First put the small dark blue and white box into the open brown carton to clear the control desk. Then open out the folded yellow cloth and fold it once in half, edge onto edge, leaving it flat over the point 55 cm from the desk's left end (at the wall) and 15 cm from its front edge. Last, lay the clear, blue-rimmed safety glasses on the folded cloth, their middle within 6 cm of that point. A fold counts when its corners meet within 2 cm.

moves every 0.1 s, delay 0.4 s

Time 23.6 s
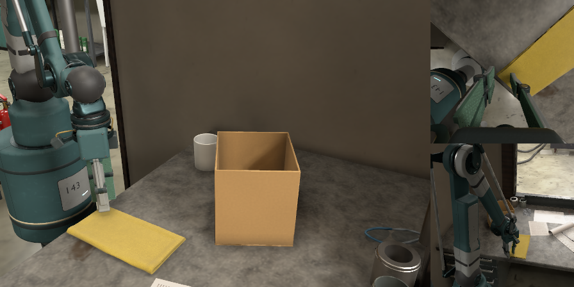C526 R423645469501600499524499403041e368446536

R500500500501500500460
R500500500500500500460
R500501500500500500461
hold
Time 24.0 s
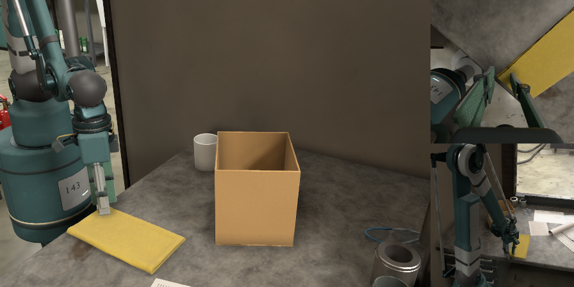C526 R423646469500600500524500403041e371447533

R500500500
hold
hold
hold
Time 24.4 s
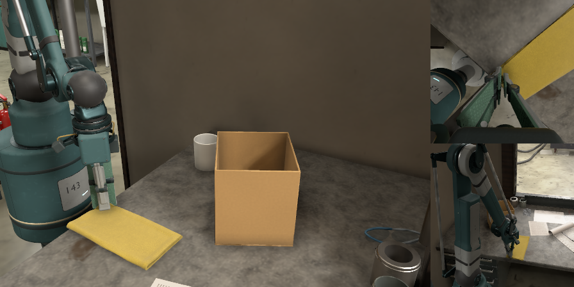C526 R423647468500600500524500403003e371447533

hold
R500494494500505500500
R500487488500510500500
R499482483500514500500
R500480479499516500500
R499479477499518500500
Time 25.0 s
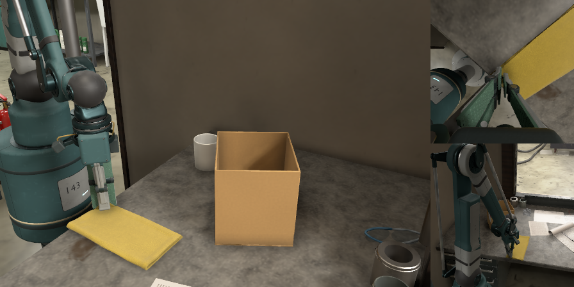C526 R423647468500600500524500403003e371447533

R498479476499519500500
R496482477498518501500
R495485478498518501500
R494488478498519500500
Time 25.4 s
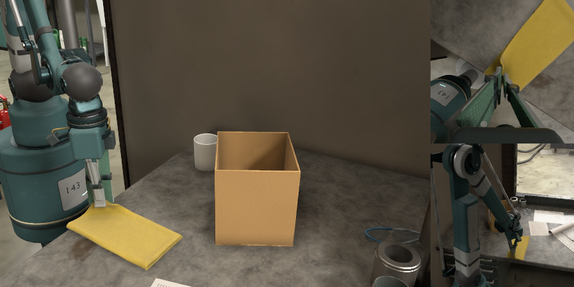C526 R423639462500600501505501400003e366446537

R492490477499519500500
R490493478499518501500
R489497478499518501500
R488501480499518501500
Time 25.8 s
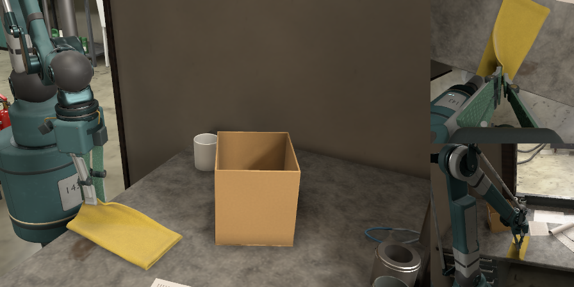C526 R421631452500600501477501403003e363445541

R486504481499518501500
R485508482499518501500
R484511482499518501500
R483512483499518501500
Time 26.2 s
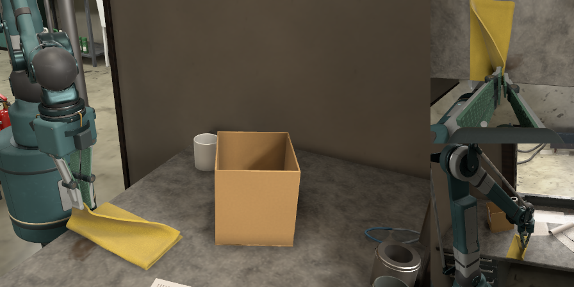C526 R417628442501600501450501413003e363446539

R483513484499518501500
R482514485500518502500
R480516485500518502500
R479517485500518501500
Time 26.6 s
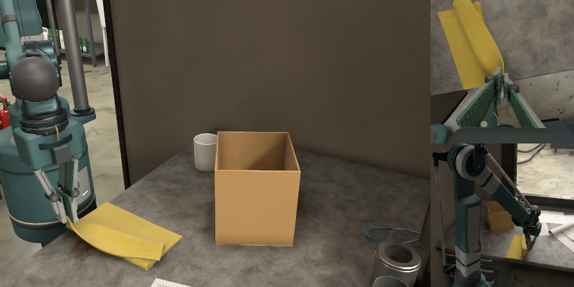C526 R411631434501600501429501430003e365446532

R478517486499518501500
R480515488499516502500
R485512491500513502538
R492506495500507501500
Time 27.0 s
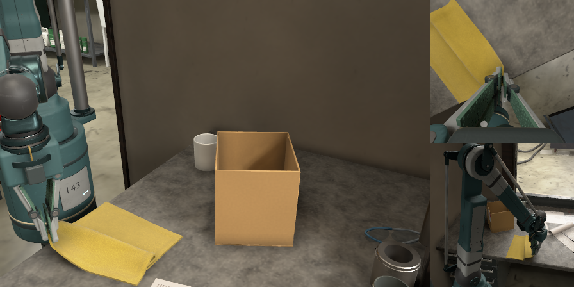C526 R402637427501600501412501452003e367448522

R497502498
hold
hold
R501500501500500501500
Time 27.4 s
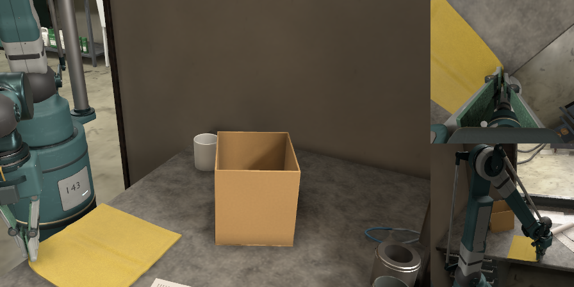C526 R394644421501600500403501475003e367450512

hold
R500500500
hold
hold
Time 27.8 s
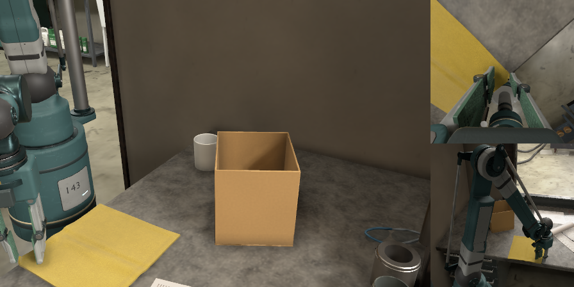C526 R393645421501600500403501476041e367451511

R500489500
R501477499
R501467496
R502464490
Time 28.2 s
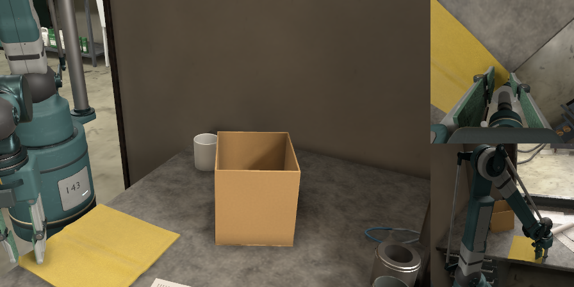C526 R393645421500600500403500476041e367451511

R503469489
R503479489
R502490494
hold
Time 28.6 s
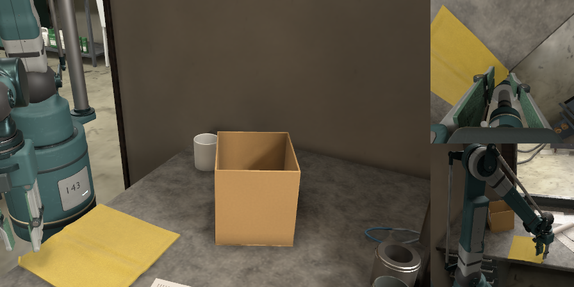C526 R393633419500600500403500476041e365448520

R500500499
hold
R499502501
R496511504
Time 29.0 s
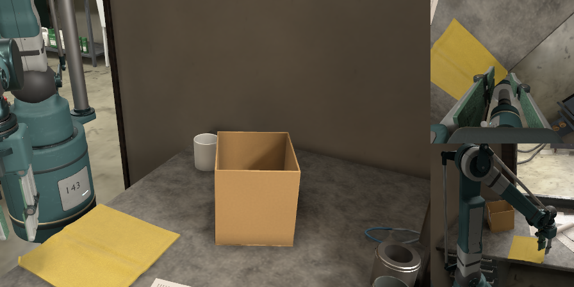C526 R394626416500600501403500476041e363447527

R491520506
R488527508
R488529509
R492526506
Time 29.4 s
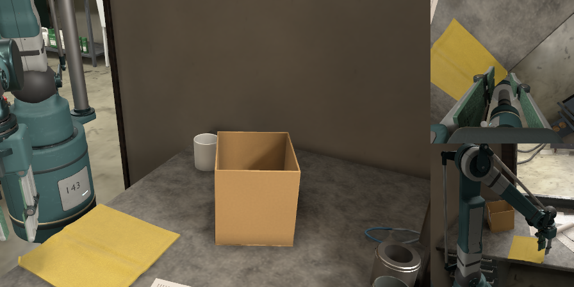C526 R394627416500600500403500476041e363447527

R496521503
R498518501
R499516500
R500510500
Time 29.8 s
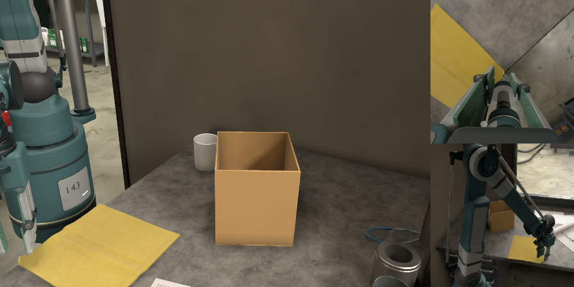C526 R389639420501600499403500476041e364448519

hold
hold
R500500500500500500460
R500500500500500500460
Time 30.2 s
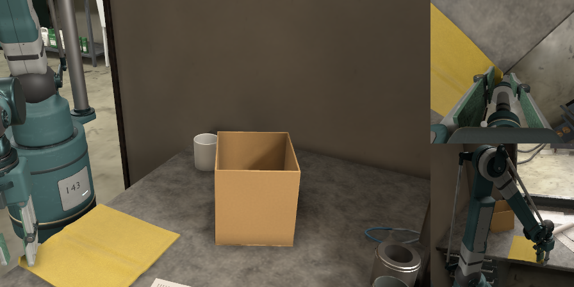C526 R388647420500600500403500476041e366451510

R500500500500500500460
hold
hold
hold
hold
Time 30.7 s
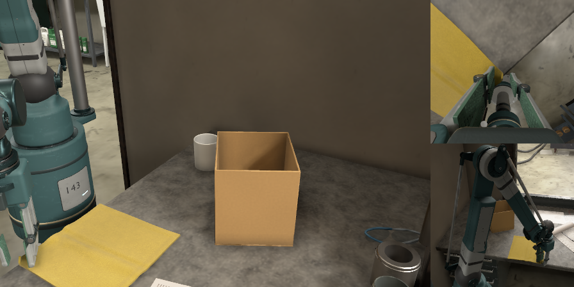C526 R388647420500600500403500476041e366451509

hold
hold
hold
R507494503500496500500
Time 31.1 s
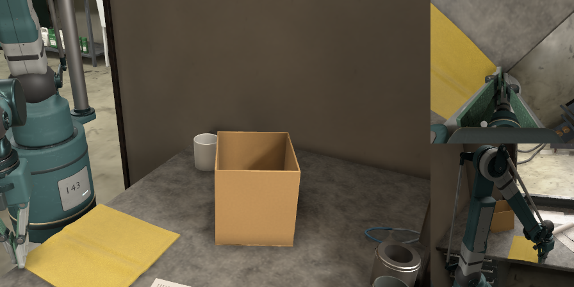C526 R388647420500600500403500476002e366451509

R514487506500491500500
R520481510500487500500
R523478512500484499500
R525476513500483499500
R524477514500482499500
R521479516500482498500
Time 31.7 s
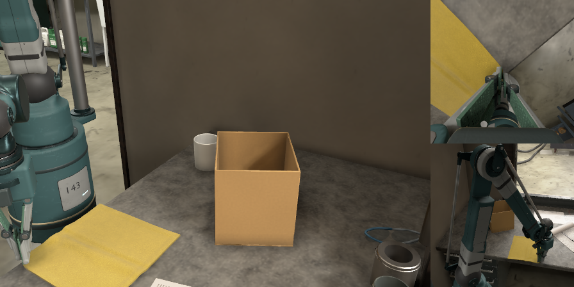C526 R391644422499600500405499470002e367450513

R518482518500482498500
R515484520501482498500
R512486521501483499500
R510489523500483499500
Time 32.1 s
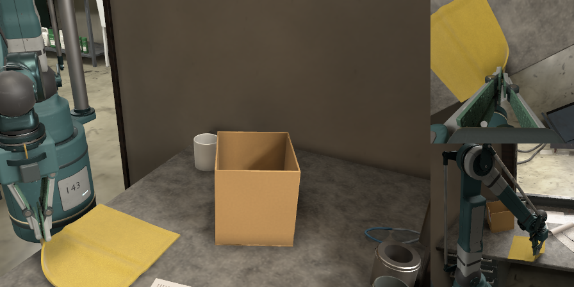C526 R402634427498600500415498447002e366447526

R510491524500482499500
R509494524501482499500
R508497524501483499500
R508500524501483499500
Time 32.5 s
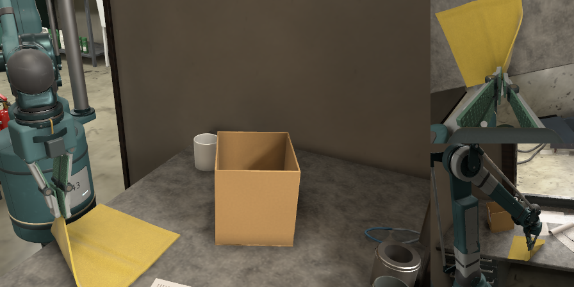C526 R409626436499600500432499426002e362445539

R508502525501482499500
R508506525501482499500
R508510526502482499500
R508513524502483499500
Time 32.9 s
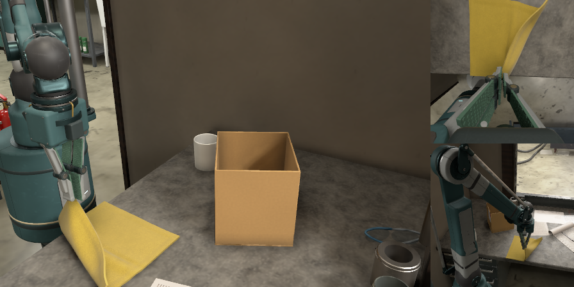C526 R413623446499600499454499411002e358445548

R508513522501484500500
R507511519501487500500
R505508514502490499500
R502504507502494499500
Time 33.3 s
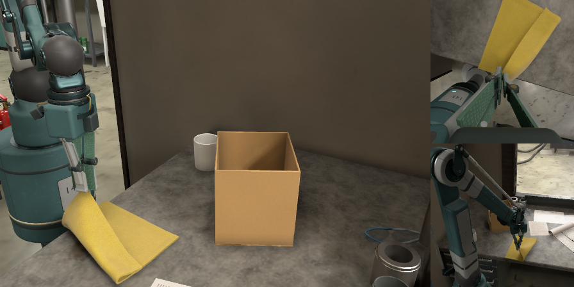C526 R417626458499600499480499402002e355445553

R501501502
hold
hold
hold
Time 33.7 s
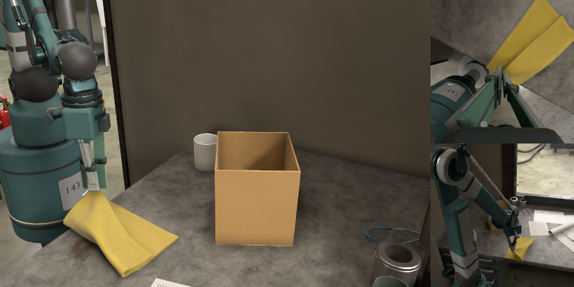C526 R420630466499600499500499400002e356445551

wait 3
R501506506500496500500
R502512512500492500500
R503514516500490500500
R504515516501489500500
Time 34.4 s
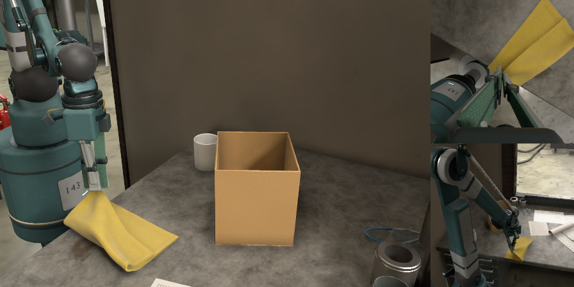C526 R420631466500600500502500400002e356445551

R503517515501490499500
R502517512501492499500
R501516507501495500500
R502514503502498500540
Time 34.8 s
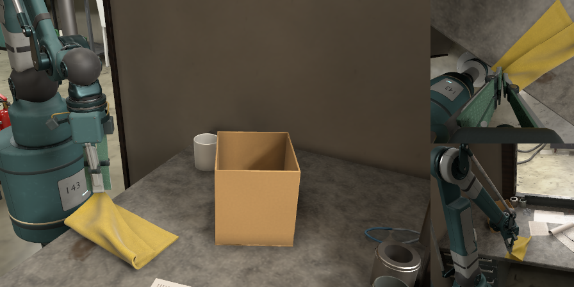C526 R421635471499600499512499401002e358445549

R501508501502500500540
R500502500501500500540
R500500500500500500540
R500500500500500501533
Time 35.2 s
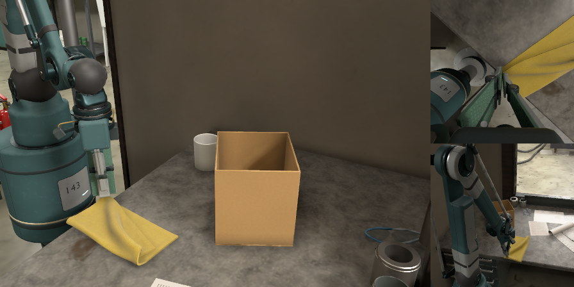C526 R422643476500600499524499403002e364445543

hold
hold
hold
hold
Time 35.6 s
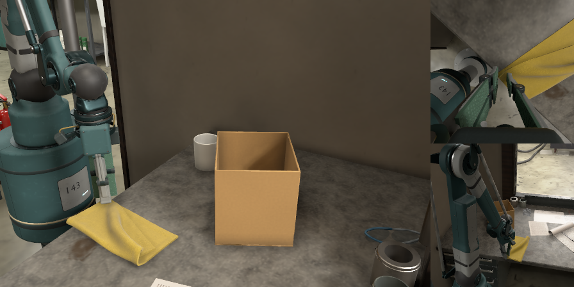C526 R422645476500600500523500403033e366446540

hold
hold
hold
hold
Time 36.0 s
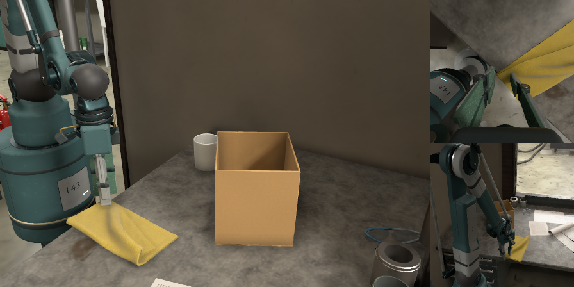C526 R422645476500600500524500403042e366446539

R500488500
R501476499
R503467496500502499500
R509466489500506499500
R510475488500512500500
